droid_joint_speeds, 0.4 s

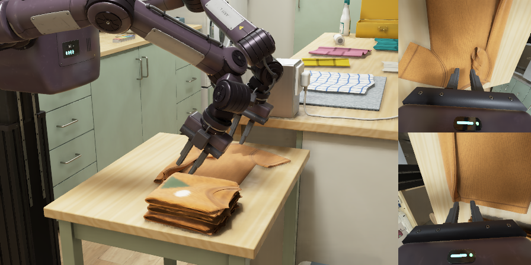R joints 102 -2 -138 61 -72 61 53, 472 -72 54, -53 0 -85, 85 0 -53, 26. L joints 104 9 -136 62 -74 49 -135, 523 159 59, -37 0 -93, -93 0 37, 25. Torso joints 705. Base. Camera 914 -1089 494, -36 88 -31, 93 37 -1

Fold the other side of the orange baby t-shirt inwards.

[0.07, 0.21, 0.26, 0.20, 0.14, -0.55, 0.22, 0.76, 0.02, 0.03, 0.06, -0.05, 0.16, -0.24, 0.11, 0.71, -0.001, 0.000, 0.000, 0.000]
